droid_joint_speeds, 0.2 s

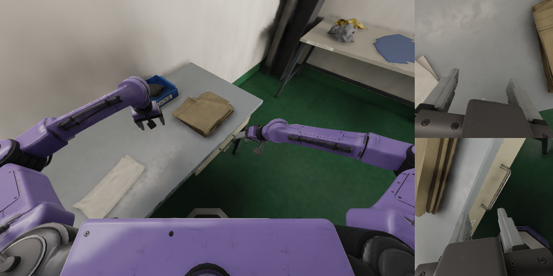R joints 96 63 57 113 -94 -33 70, 513 -184 850, 38 44 -81, -1 -88 -48, 45. L joints 80 57 101 110 -67 -114 109, 511 248 964, 15 9 -98, 34 -94 -3, 80. Torso joints 754. Base. Head 0 57. Camera 120 0 1456, 54 0 -84, 0 -100 0

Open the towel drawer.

[-0.41, -0.02, 0.03, -0.22, -0.47, 0.73, 0.31, 0.52, 0.00, 0.00, 0.00, 0.00, 0.00, 0.00, 0.00, 0.15, 0.000, 0.000, 0.000, 0.00, 0.00, 0.00]
